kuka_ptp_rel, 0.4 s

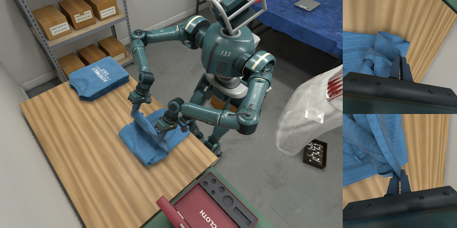R joints 87 35 -93 99 -121 74 -20, 565 -129 952, 49 0 -87, 87 -2 49, 5. L joints 90 29 -97 96 -119 72 -16, 568 93 951, 49 -1 -87, 87 1 49, 4. Torso joints 397. Base. Camera 880 540 1871, -40 -46 -80, -76 65 0

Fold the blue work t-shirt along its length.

R: PTP_REL {A1 0.06, A2 -3.22, A3 0.84, A4 -8.66, A5 5.24, A6 -0.29, A7 -6.40}
R: GRIP(6.7)
L: PTP_REL {A1 0.37, A2 -3.29, A3 0.22, A4 -8.90, A5 6.20, A6 -0.50, A7 -6.83}
L: GRIP(6.3)
SET_torso({t1 3.1})
